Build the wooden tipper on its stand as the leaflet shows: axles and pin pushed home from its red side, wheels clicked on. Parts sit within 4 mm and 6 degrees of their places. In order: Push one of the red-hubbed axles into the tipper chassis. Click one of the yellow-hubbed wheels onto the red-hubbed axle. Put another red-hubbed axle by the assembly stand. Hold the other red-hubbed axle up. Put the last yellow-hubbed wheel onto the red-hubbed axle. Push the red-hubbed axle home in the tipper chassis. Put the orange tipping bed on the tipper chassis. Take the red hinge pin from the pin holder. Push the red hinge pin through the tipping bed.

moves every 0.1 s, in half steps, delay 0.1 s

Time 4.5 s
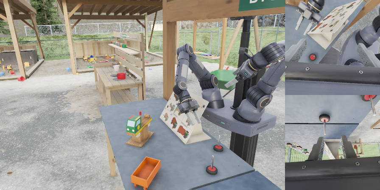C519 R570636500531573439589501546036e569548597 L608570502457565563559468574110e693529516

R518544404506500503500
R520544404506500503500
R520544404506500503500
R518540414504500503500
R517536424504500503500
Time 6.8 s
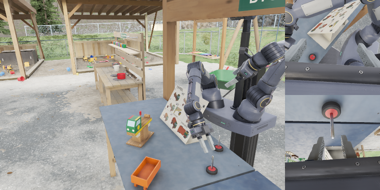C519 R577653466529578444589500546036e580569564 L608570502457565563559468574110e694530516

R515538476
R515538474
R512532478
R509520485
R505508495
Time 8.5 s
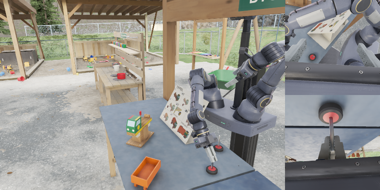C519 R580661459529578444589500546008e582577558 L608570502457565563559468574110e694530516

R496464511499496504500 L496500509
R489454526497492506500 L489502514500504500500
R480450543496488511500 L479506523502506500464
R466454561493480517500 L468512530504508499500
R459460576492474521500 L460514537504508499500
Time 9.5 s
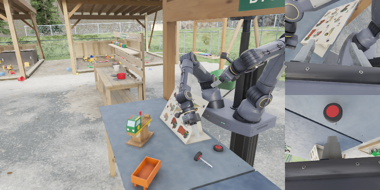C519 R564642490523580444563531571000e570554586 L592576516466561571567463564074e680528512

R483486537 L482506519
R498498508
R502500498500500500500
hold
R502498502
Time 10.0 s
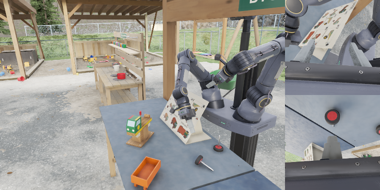C519 R562641494523580445558534574000e568553590 L590577518467561572568463563074e678528512

L502498502
R502498502500500500540
R498498510500498502540 L502502502500504500500
R494500523499496504540 L500506502498508502500
R487500544499492506540 L498514500495514503500
R481500566500488508540 L498520498495520505500
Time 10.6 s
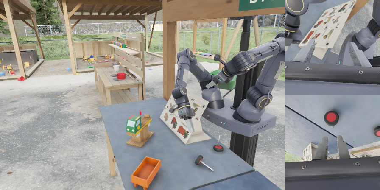C519 R561641498523580445555536575033e567551593 L590579518471562573572464560074e675528512

R475498587502482513540 L499528496493528505500
R472500603501478515528 L499534494491534504500
R471500610501478516500 L500536492491538506500
R468500612501478516500 L500538492491538506500
R468500612501476516500 L500538492491538506500
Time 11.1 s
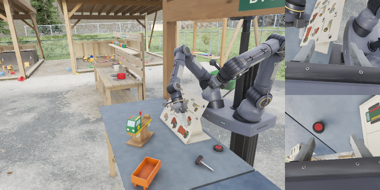C519 R554641523521584449536542584076e565546612 L589588515489566574588472538074e662529509

R468502614501476516500 L500538490491538506500
R468500612501476516500 L500536490491538506500
R471500610501478516500 L500536490491538506500
R469500610501478516500 L498538487491538506500
R469502610501478515500 L498538487491538506500
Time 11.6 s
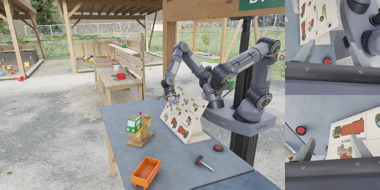C519 R545641553518587454511545589076e568542631 L589598512510572569598479507074e650532506

R469500608501476515500 L498536487491536506500
R471500609503476517500 L498536487491536506500
R469500610503478517500 L499536485493538507500
R469502610501478516500 L499538485493538507500
R469502610501476516500 L497538485491538506500
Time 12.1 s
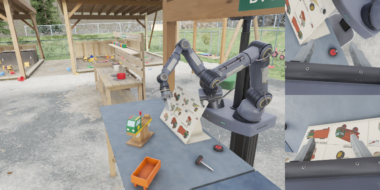C519 R537642581515590458486544589076e574540645 L587608508527578557596484476074e640536504

R469500610501476516500 L497538485491538506500
R468500612501478516500 L497538485490538508500
R469500608501478516500 L497536485490536508500
R469500608501476516500 L497536485491538506500
R469500608501476516500 L495536483491538506500
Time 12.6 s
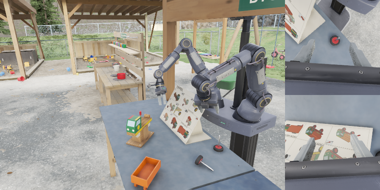C519 R529642609509591461462540584076e580539654 L586617504539584539583487446074e633540505

R468500612503478517500e510508532 L495538483491538506500
R469500608503478517500 L495536483491536506500
R472500605501478516500 L495538483491538506500
R475502597501478516500 L493538482491538506500
R487506581501482516500 L491536482491538506500
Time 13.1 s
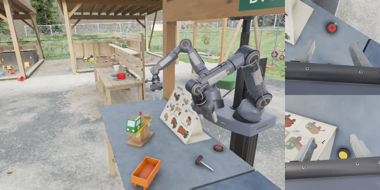C519 R521643637503593463441532574076e582541662 L584628500544588518561485422074e628542506

R498512565501488516500 L489536482491538504500
R515518539501494515500 L487536483492538500500
R526520521501496515500 L485536483492538498500
R533522508501498515500 L483534481492538498500
R538524505502500513500 L483534481492538498500
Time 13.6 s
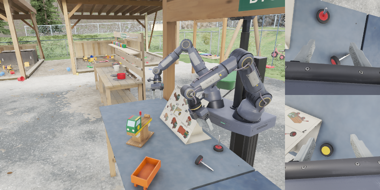C519 R524648647493593464433523570076e586540664 L580637496546589496532480407074e621546508

R540524504500502512500 L481534482492540498500
R538524503500502512500 L481534482494540499500
R538524503502500513500 L481534482494538499500
R538524503502500513500 L479534480492538498500
R538524503499500514500 L479536482492538498500
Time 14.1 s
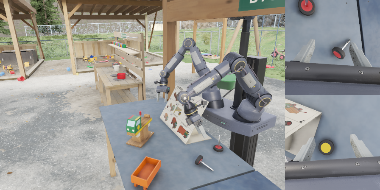C519 R535655648482592465431514571076e591538665 L573647490542587473494473404074e614551510

R538524503499500514500 L479534482492540498500
R538524503502500513500 L479534482492540498500
R538524503502500513500 L479534482492538498500
R540526504499500514500 L479534482492538500500
R538524503499502514500 L479532484492538500500
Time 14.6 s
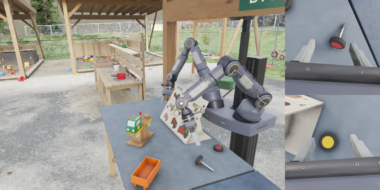C519 R543661649472589465430506571076e595539670 L568655486532584456465467412074e609555513

R536522503500502512500 L480530486494536499500
R530516504500500510500 L482526488494530499500
R522512502 L488520490496522499500
R514508501501500504500 L493510495498514500500
R508502500 L497504495
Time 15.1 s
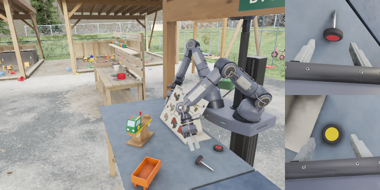C519 R549666650465587466430501572076e601543678 L564662484521582446445464425074e606557515

R506500499500500502500
R502498498
hold
hold
hold
R504498499 L504500499
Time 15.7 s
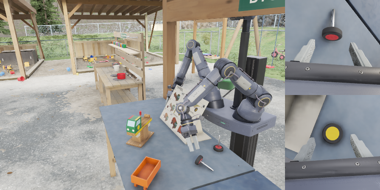C519 R550666650465587465430500572076e601544679 L563662484521582446444464425074e606557515

R505498497 L505500497
hold
L503498496
hold
hold
R501508496 L505508495
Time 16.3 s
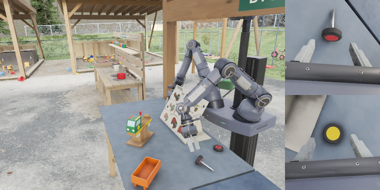C519 R550666649465587465430500572076e601544679 L564662483521582446444464425074e606557515

R497518493 L508518489
R492528490 L512528482
R488534488 L513534476498500502500
R488536488 L513534474
R488532488 L512530480
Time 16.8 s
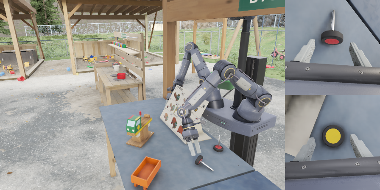C519 R548673647465587465430500572076e597553687 L566668479520581445444463425074e604561513

R492522490 L509522483
R495514493 L506514489
L503506493
L502502498
hold
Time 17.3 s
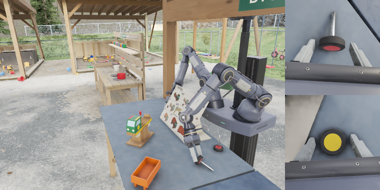C519 R546677646465587465430500572076e595558690 L567673476520581445444463425074e603563512

hold
R502498498500500500460 L502498500502500500460
R502498498500500500460 L502498500502500500460
R502498498500500500460 L502498498500500500460
hold
L502500498500500500460
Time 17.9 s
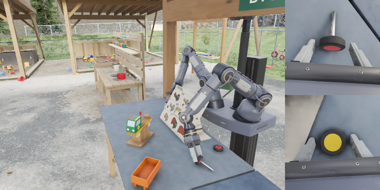C519 R546677645465587465430500572072e595558690 L567673476520581446444464425060e603563511

R502498500500500500460 L502500498500500500460
R502498500500500500490 L502500500500500500490
R502498500500500502490 L502500500500500500490
R502498498500500502490 L502498500500500500490
R504492499 L502492500
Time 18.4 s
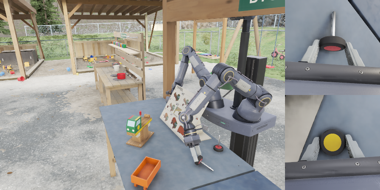C519 R546677646464587465430500572055e595558690 L567673476521581445444464425055e603563512

R502484498 L502484498
R502468500 L506470501502496502500
R502454500498502498500 L511456508502494500500
R501440504496502497500 L517440518504488501500
R500430508494504497500 L527432530506482499500
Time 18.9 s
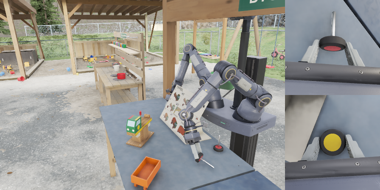C519 R546670646465587465431501572055e597547681 L568666477522582447447464423055e608557512

R501422515491506494500 L539426542508474500500
R501418516487508491500 L547424554510468500500
R501420518487510491500 L550424556510464500500
R499420518487510491500 L550424558512462500500
R498420520487508493500 L550424560512462500500
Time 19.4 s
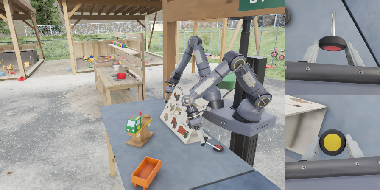C519 R545650650467585460436512576055e604532661 L578647489533586461469471410055e620544513

R499420518487508493500 L550424560512462500500
R499418518487510491500 L549422562512462500500
R499420518487510491500 L550424560512462500500
R498418520485510491500 L551422563512460500500
R499418518485508493500 L549422562512462500500
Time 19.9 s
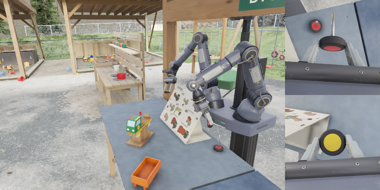C519 R544630655469583453444525579055e608527649 L590627505542589483501481402055e635534514

R499420518487508493500 L548424560513462498500
R499418518487510493500 L547422562513462498500
R499418518487510491500 L547420562512462500500
R497420518487508491500 L546422560512462500500
R497430516487508493500 L541432553512466500500
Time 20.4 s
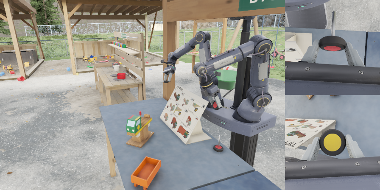C519 R543609659471579446453538580055e610526644 L602607521543590507533491406055e652528515

R499442514489506496500 L534444543510472500500
R500458510493504497500 L525460531506482499500
R501474504496502497500 L517474519504488499500
R500488502 L508486510
R502494500
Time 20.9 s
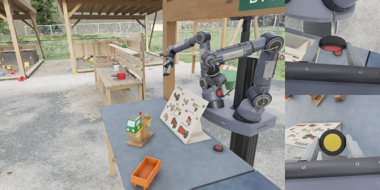C519 R543597662472576441458545579055e610526644 L608596530541589521550497414055e661527515

R502498500
L502500500
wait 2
B499500501
B496500506
B491499513
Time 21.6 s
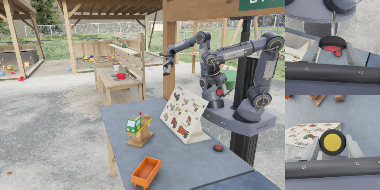C519 R542597662472576441458545579055e611526644 L609596530541589521550497414055e662527515

B485499520
B480498527
B475498533
B471497539
B466497546
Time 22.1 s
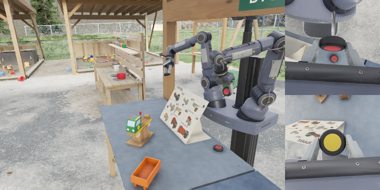C519 R544597657477576439451545575055e614526645 L622596531539589524558497419055e678527522

B462496553
B458495558
B454494563
B451494567
B448494572
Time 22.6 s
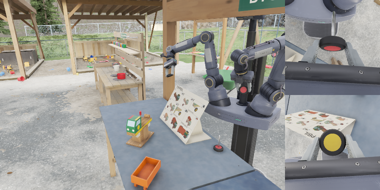C519 R550597645490576436437545563055e621526649 L651596538533589532573497432055e710527541

B445493575
B443493578
B441492582
B439492584
B436491588
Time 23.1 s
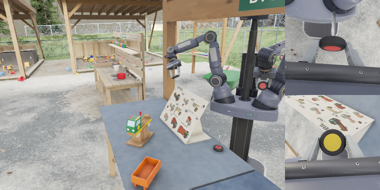C519 R561597632508576436422545543055e629526655 L689596557523589540589497455055e744527577

B437491587
B435491590
B435491590
B436491589
B436491588
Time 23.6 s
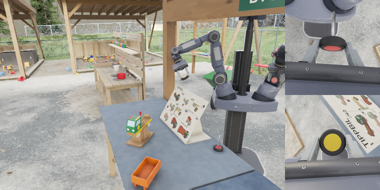C519 R578597621528576441412545516055e635526664 L723596590509589545599497486055e769527627

B438491585
B437491586
B439492584
B442493580
B445493577
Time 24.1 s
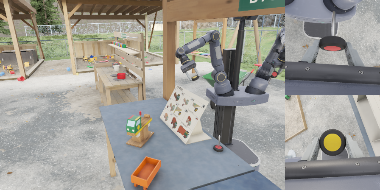C519 R597597617545576453411545489055e638526675 L744596631495589546599497516055e777527680

B448493571
B450494568
B453494564
B458495559
B461496553
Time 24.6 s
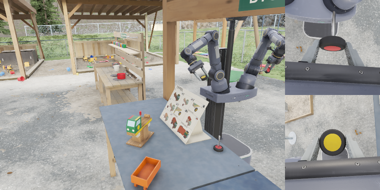C519 R612597617555576465417545467055e638526683 L751596667484589543592497540055e772527721

B466497547
B471497540
B475497535
B480498527
B484499521
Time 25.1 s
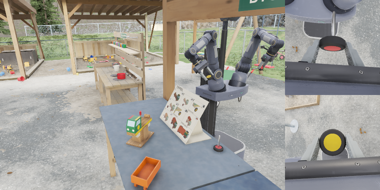C519 R621597619559576474423545455055e637526688 L751596690478589540585497553055e764527744

B490499514
B495500507
B498501503
B497502503
B493504507
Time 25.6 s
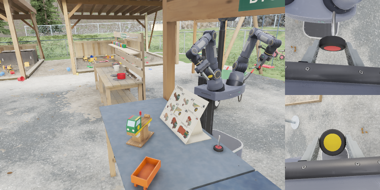C519 R624597620560576476424545452055e637526689 L751596695477589539583497556055e762527749

B489506511
B486508514
B483509518
B480511521
B476513525
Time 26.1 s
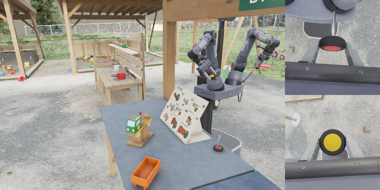C519 R630597625562576479427545448055e639526695 L752596708474589538579497561055e761527762

B473515528
B470517532
B467518534
B463520539
B460521541
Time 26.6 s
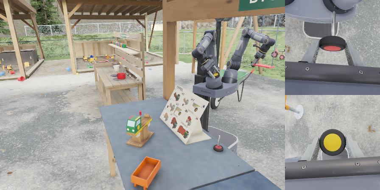C519 R641597636563576486433545441055e643526708 L754596730470589535573497569055e756527789

B458522544
B454523547
B452525550
B449526552
B447527554
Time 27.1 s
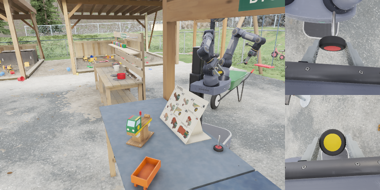C519 R655597655565576497444545431055e645526727 L751596768465589530560497580055e743527826

B444528557
B442530560
B441530561
B439531563
B435532566
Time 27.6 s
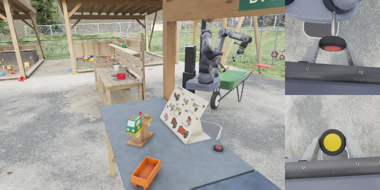C519 R669597683564576510459545420055e644526752 L740596813460589522542497591055e718527869

B436532566
B434533567
B431534571
B430534571
B431534570
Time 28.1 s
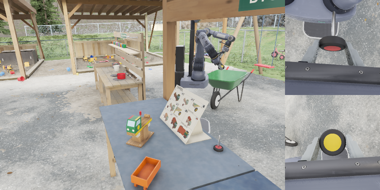C519 R676597718560576526480545413055e636526779 L714596861455589511519497598055e680527911

B428536573
B428536574
B430535573
B428535574
B428535574
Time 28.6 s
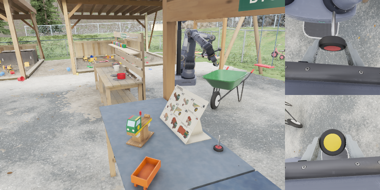C519 R676597756551576540503545411055e621526804 L674596904454589499493497600055e629527943

B426536575
R494496501500502498500 B429535572
B427535574
B429535573
B431534571
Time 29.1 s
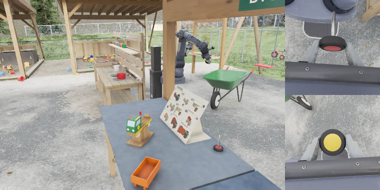C519 R664597794539576552527545415055e598526825 L624596936456589487467497594055e569527961

B432534569
B432534570
B434533568
B434533568
B436532565
